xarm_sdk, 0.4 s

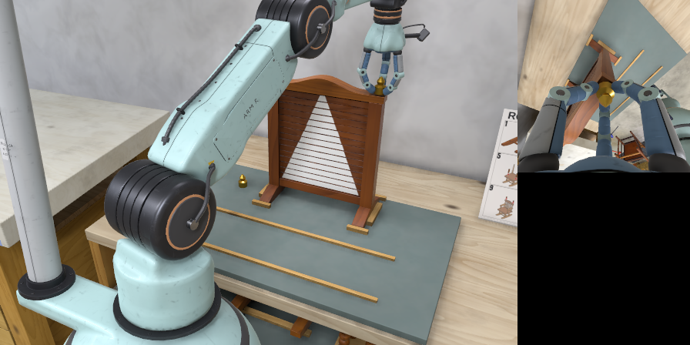R 637 -146 383, 0 0 -100, -100 -6 0, 22, tips 0 -17 146, 17 12 147, -16 11 147. Base. Camera -459 -393 787, 77 40 -50, 45 -89 -3
arm.set_servo_cartesian([636.7, -146.1, 382.9, -179.8, 0.0, -86.4])
arm.set_gripper_position(131)
arm.move_thumb(0.0, -17.1, 146.2)
arm.move_index(16.8, 12.3, 146.6)
arm.move_middle(-15.7, 10.8, 147.1)
base.move(0.0, 0.0, 0.0)

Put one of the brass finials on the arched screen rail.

arm.set_servo_cartesian([636.4, -146.2, 380.1, -179.9, 0.1, -86.4])
arm.set_gripper_position(175)
arm.move_thumb(0.0, -20.1, 146.2)
arm.move_index(19.9, 14.3, 146.6)
arm.move_middle(-19.2, 13.0, 147.2)
base.move(-0.1, 0.0, 0.0)
